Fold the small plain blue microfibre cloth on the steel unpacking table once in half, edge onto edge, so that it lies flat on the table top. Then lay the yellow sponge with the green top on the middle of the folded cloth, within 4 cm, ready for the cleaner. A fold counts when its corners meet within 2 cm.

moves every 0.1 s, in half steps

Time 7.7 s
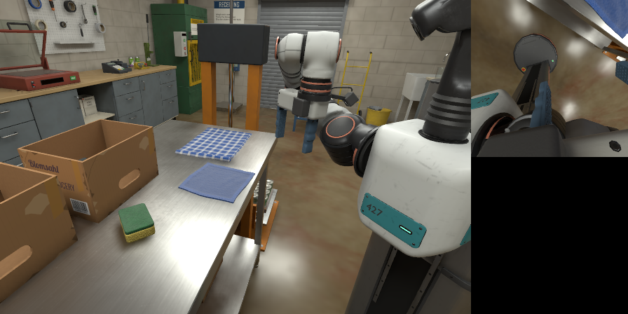C526 R543557384500600500455500590096e550529444

R499500496
R499496496
R501488498e497492501
R501480496e492486499
R499470496e491476501
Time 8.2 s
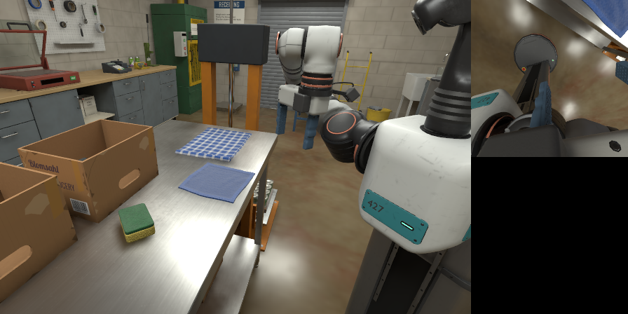C526 R543554384500600500455500590096e551526444

R499462496e498464499
R499454496e508454501
R501448496e515448499
R501454496e504456499
R499460496e494464500
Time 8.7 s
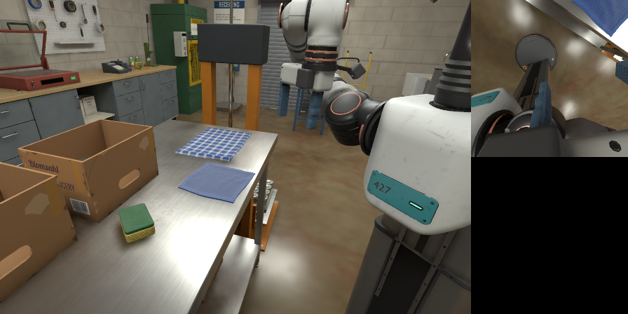C526 R543541384500600500455500590096e554513444

R499462496e494466500
R499458496e498462499
R499460496e494464500
R501460496e494464500
R501460496e493466502
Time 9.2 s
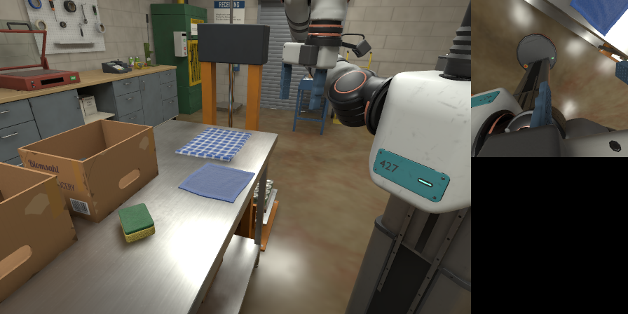C526 R543530384500600500455500590096e553502444

R499458497e494464500
R499460497e494466500
R499464496e494466500
R499462496e498464499
R499460496e498464499
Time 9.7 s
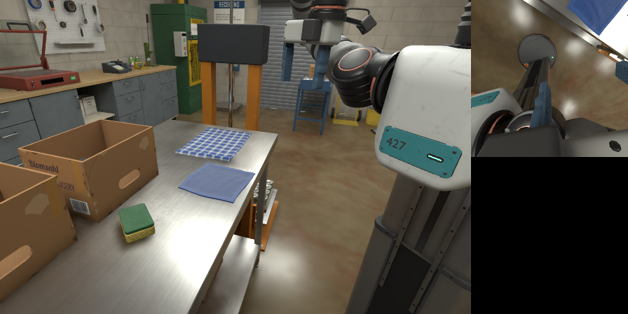C526 R543519385500600500455500590096e553492444

R501462496e491468501
R501462496e489468500
R499460496e496462501
R499460496e494464500
R499460496e496464501
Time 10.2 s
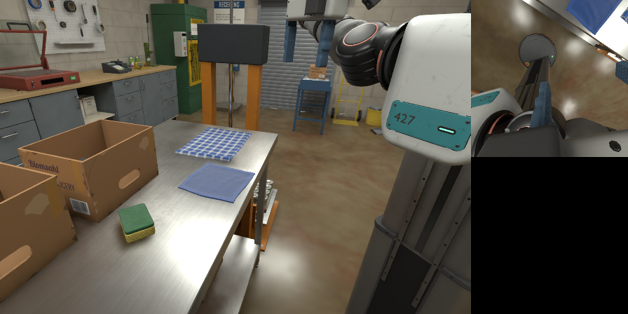C526 R543509385500600500455500590096e553481444

R499462496e496466501
R499462496e496466501
R499462496e493468502
R499468496e482476502
R501478496e472486501
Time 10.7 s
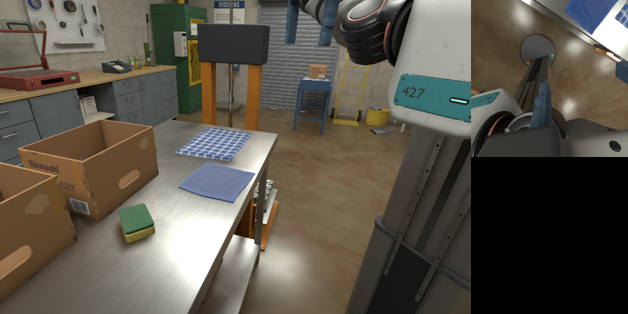C526 R543499384500600500456500590096e552471444

R499488496e480496501
Re492500499
hold
hold
hold
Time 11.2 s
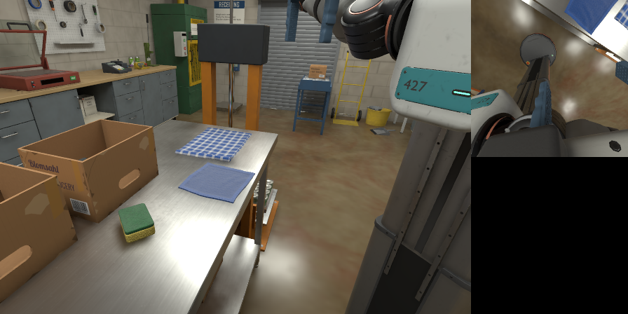C526 R543499384500600500455500590096e550470444

R496498494500504500500
R482502491498514499500
R462508486497526501500
R443516481496540501500
R427526478494552500500
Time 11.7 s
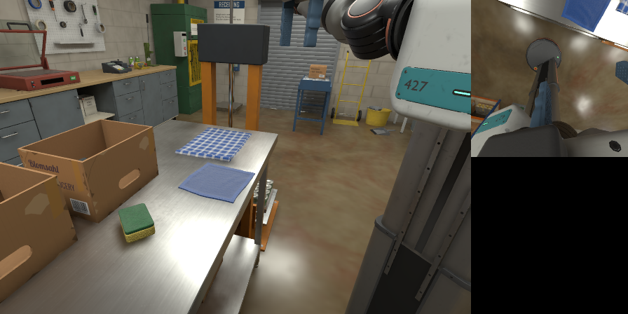C526 R533502382500600497479503598096e545472443

R413540477494566498500
R401556479497580497500
R395576485499590497500
R395600496503598497500
R403622510508604496500
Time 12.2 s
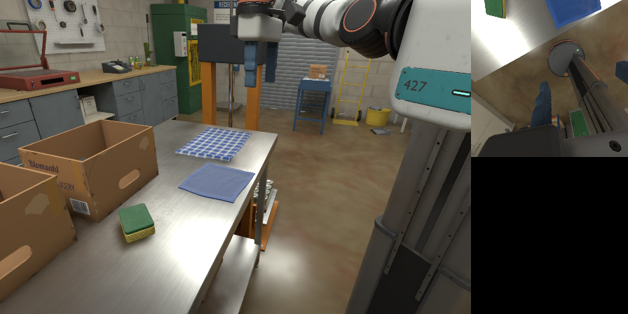C526 R506523380501600496557502582096e533483440

R420640528514606497500
R441652547520606497500e494574494
R464658564526602499500
R487654576530594500500
R510642584533582503500
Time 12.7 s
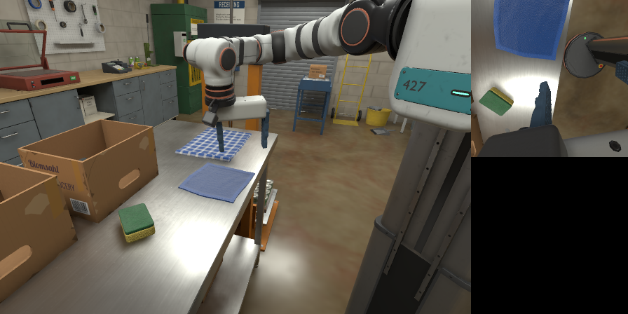C526 R495565397508599515600492501096e532503439

R529622585533568503500
R538598578528556504500
R535572562525542503500
R527546544518526502500
R517522523510514502500
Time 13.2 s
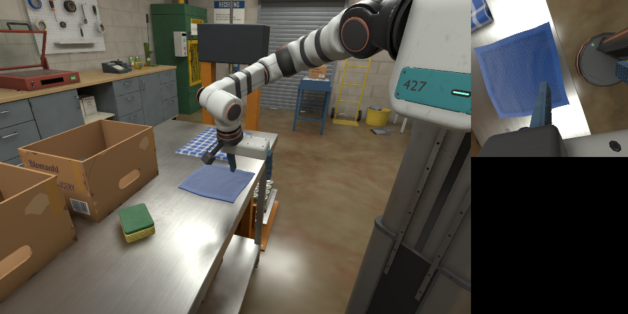C526 R503587414514594532592500460096e538511440

R507506505
hold
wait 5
R501498496
hold
hold
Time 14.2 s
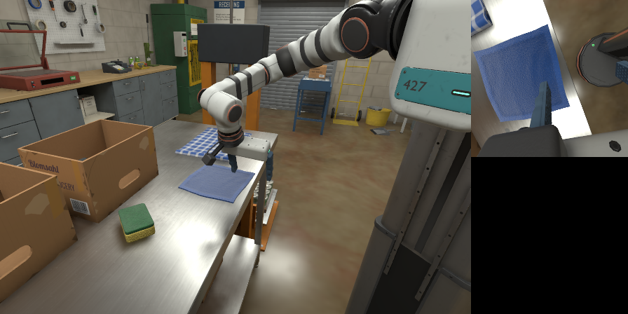C526 R504587414515593533591500459096e539512440

R507522505500500500460
R510544512500500500460
R514552516500500500460
R512548513500500500460
R508540507500500500477
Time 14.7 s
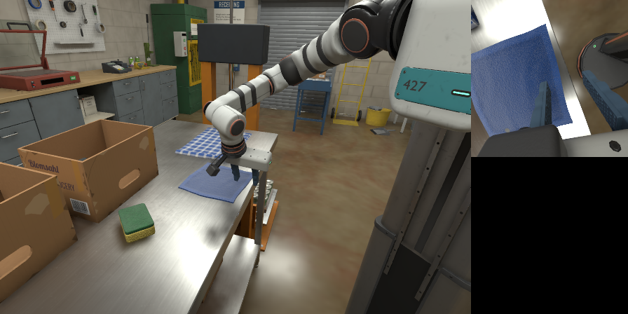C526 R506598418515593533591500459040e543518439

R504532501
R501522498
R501512498
hold
R500506500500500500488
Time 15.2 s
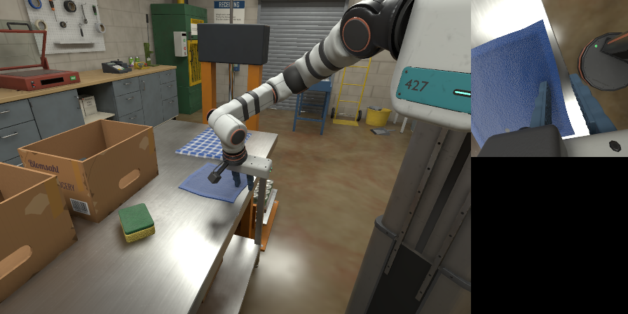C526 R507602418514593533591501459032e546523437

hold
hold
hold
R500506500498500499490
hold
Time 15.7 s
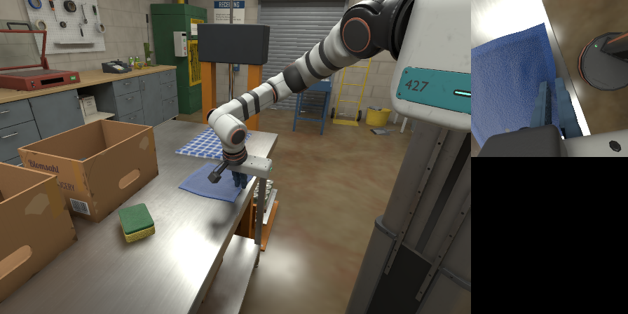C526 R507602418514593533591500459010e545523437

hold
hold
R501506498501500498490
hold
hold
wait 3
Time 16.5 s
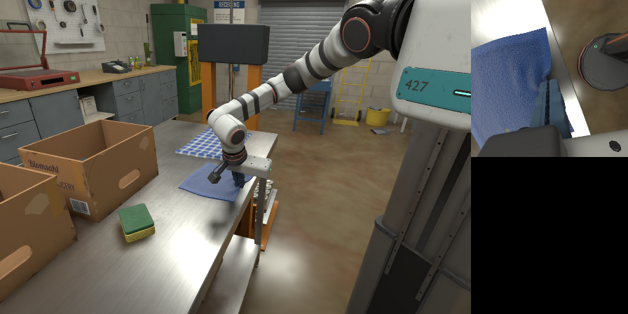C526 R507602418515593533591500459002e545523437

R490482503500500500500
R482456508499500502500
R473448511501500503500
R465454513503500503500
R460470515
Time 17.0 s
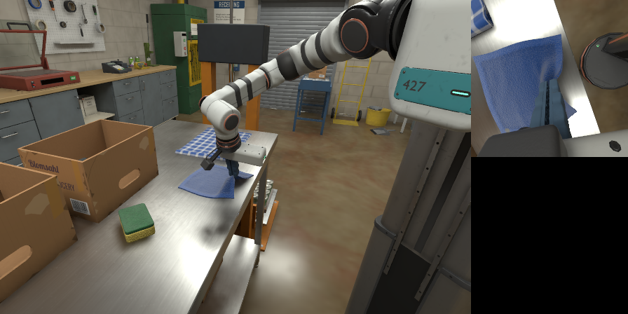C526 R501593421513593533591502459002e540513440

R455484518501500504500
R449494522502500505500
R447502523504500506500
R448508521504500506500
R450512520502500505500
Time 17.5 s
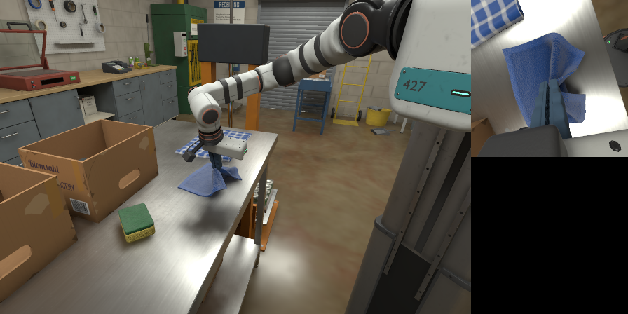C526 R487592427510593535591505459002e538519436

R453518519502500505500
R453520519502498505500
R451522518504498506500
R455522518504500506500
R473512509
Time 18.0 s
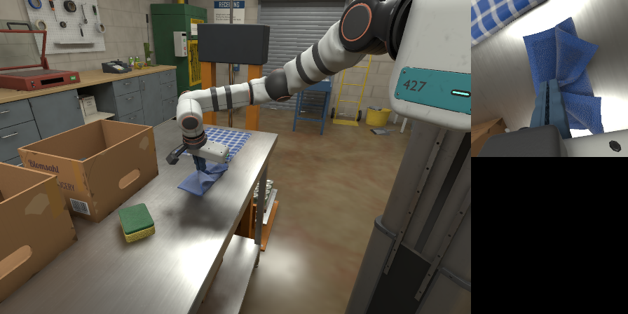C526 R474597433507593536591509459002e533527427

R491504501
hold
R503498499
hold
hold
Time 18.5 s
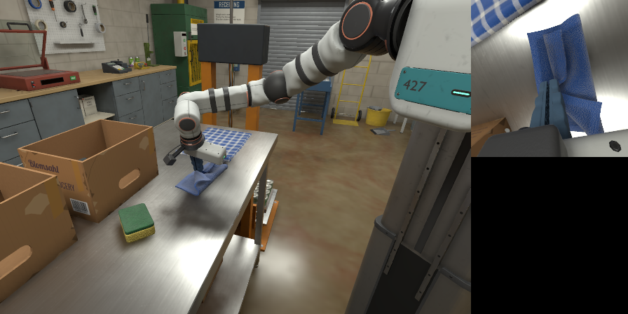C526 R473598433506593537591510459002e532528426

hold
hold
hold
hold
hold
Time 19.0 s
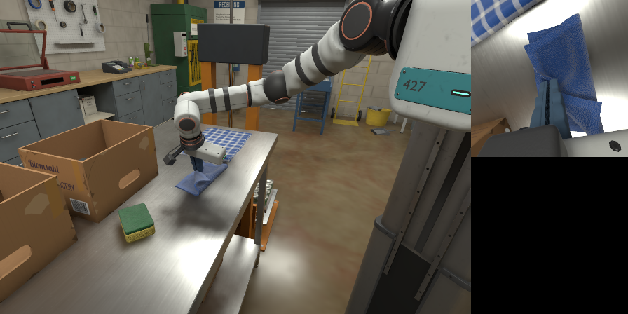C526 R473598433506593537591510459002e532528426

R490504503
R481506506500500500520
R487504502
hold
hold
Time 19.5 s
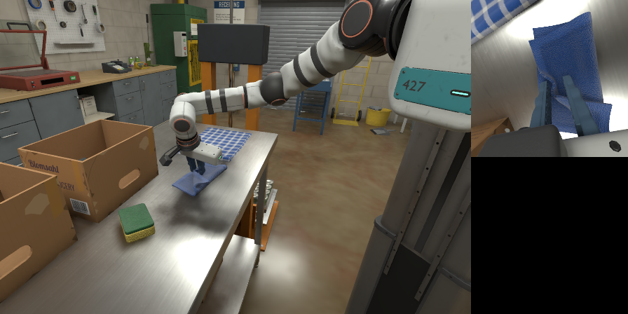C526 R470599434507593537591510459022e530528424

R500498500499500502505
R490494503
R480488508501500503513
R473474511503500503500
R473460511503500503515
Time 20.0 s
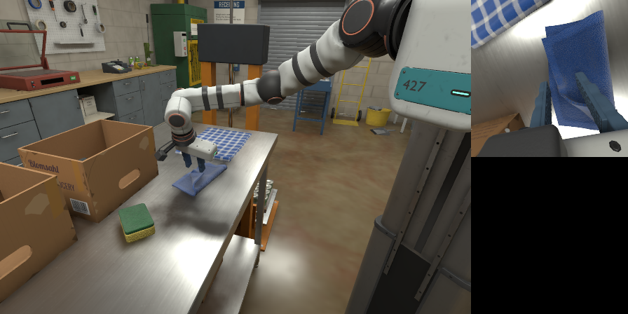C526 R465595436505593537590512459045e527527422

R485446507
R497442503
R503464499
hold
R501498498
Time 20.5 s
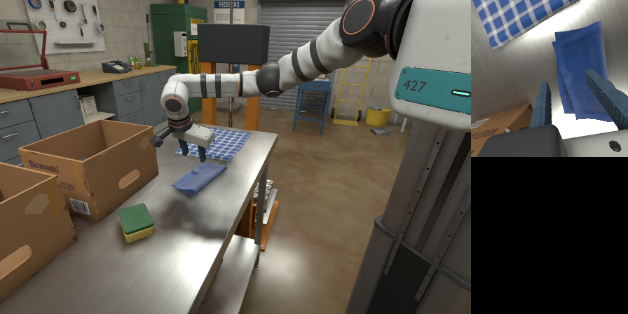C526 R464586437504593538590513459055e526523425

hold
R503500497497500501493
R502504494487498502500
R500508489476496502486
R500516487471496502500
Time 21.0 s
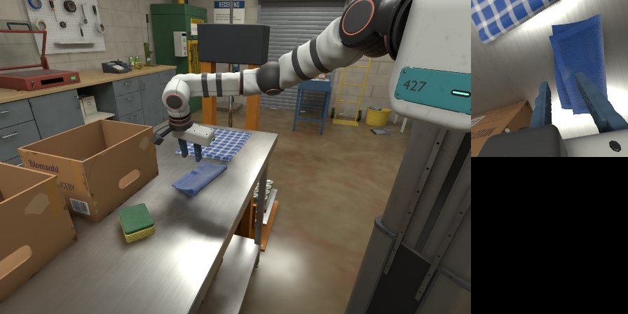C526 R463587436503597526591509460040e527522426

R500522487471496502492
R500526489471496502500
R500530489471496502500
R502542490478498501500
R503548492489498500500
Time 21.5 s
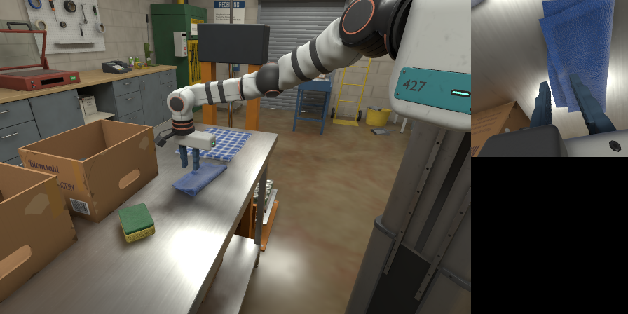C526 R463597434501600503592500461032e526523425

R502538494496498501500
R503522497498500499497
R503512499500500500500
R504506499502500501491
R508500496
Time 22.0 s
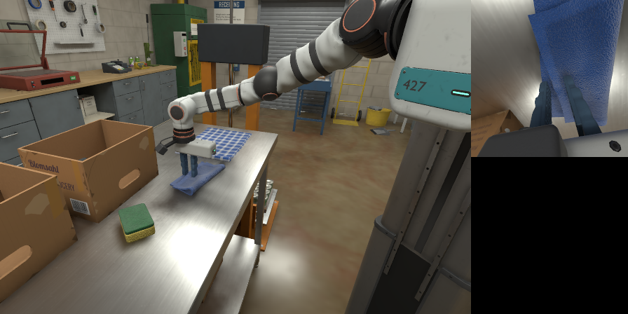C526 R463602433501600502592500461023e524525422

R513498494500500500493
R517500493
R517500493500500500493
R518500492
R518500492500500500491
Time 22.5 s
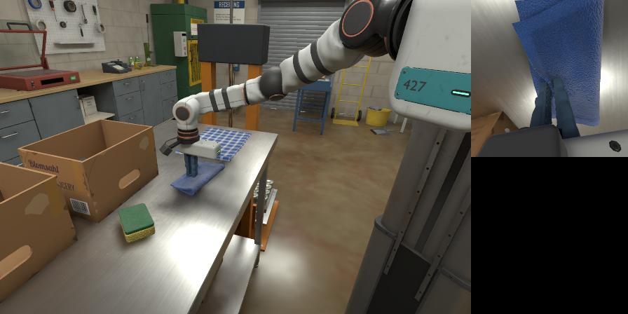C526 R467602432501600502592500461005e529525425

R515500493
R513500492
R510502495
hold
hold
hold
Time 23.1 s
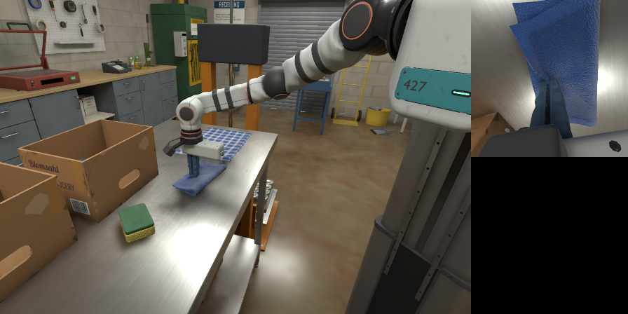C526 R469602431501600502592500462003e531525428

R504488501502506501500
R508478503504510501500
R511472506503512503500
R510470508503514503500
R509472510506518502500
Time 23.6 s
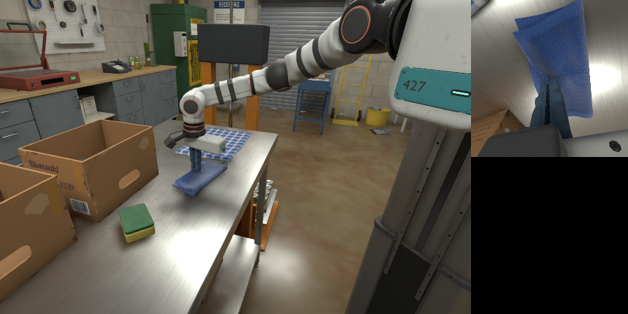C526 R471596433499600505588503452003e534521433

R506478513506520502500
R497494514504514506500
R488510510505506508500
R487520506504500506500
R490522503503496503500
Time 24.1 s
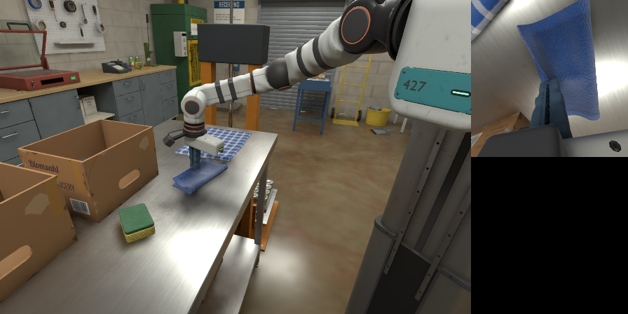C526 R469597436495599509583509445003e534520433

R496512501
R499504497501500503500
hold
R503498499
hold
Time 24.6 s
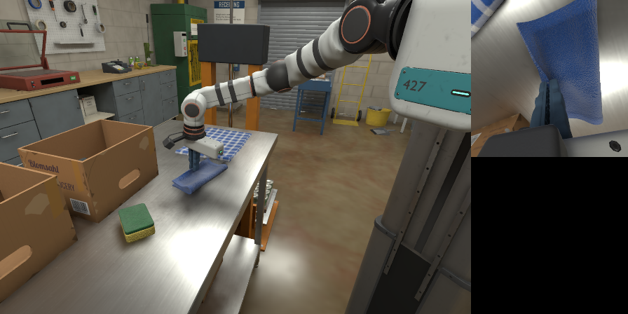C526 R469599436494599510584510446003e534521432

hold
R499500496500496500500
R499504496500494500519
R499502496502496501500
hold
hold
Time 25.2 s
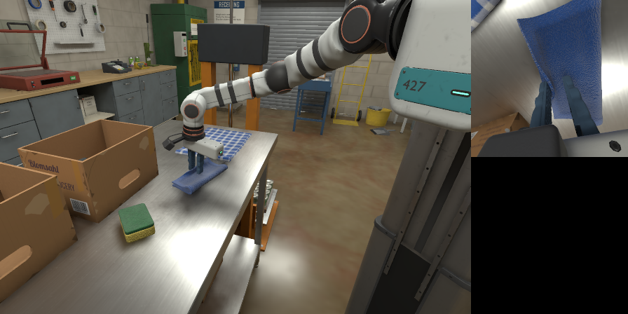C526 R468599435494599510585511449022e534522432

R500498500500500500505
R492494504
R484488509501500503513
R476474513
R473460516503500503516
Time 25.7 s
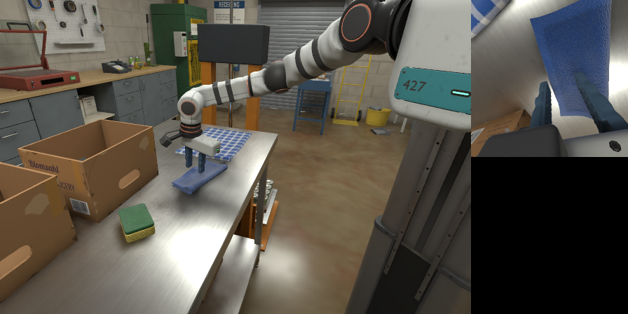C526 R465596438493599510585512449040e532521431

R484448509
R496444499499502502507
R506460477496518501500
R510482455493538502507
R511494440492552504500
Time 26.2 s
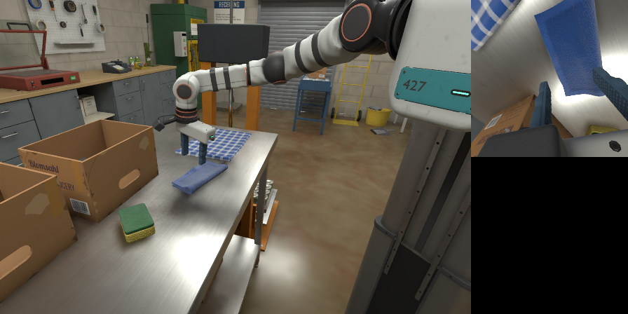C526 R463586434493599510577512437068e532516434

R512494432490558503507
R511494428489562502500
R508494426489564502508
R504494425489564502500
R499496425489564500504
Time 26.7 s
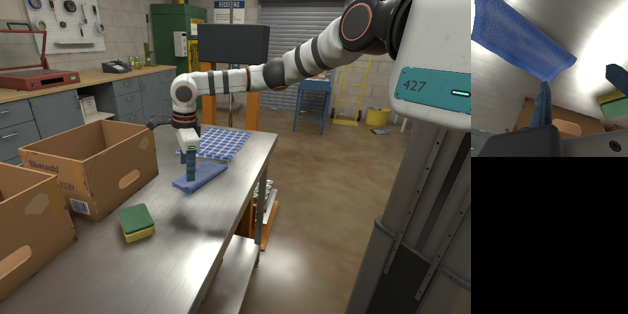C526 R465584415494600504528506404083e531521431

R495496426489564500500
R491498426491566501500
R485500429491566501500
R479500429491566501500
R474502431491564501500
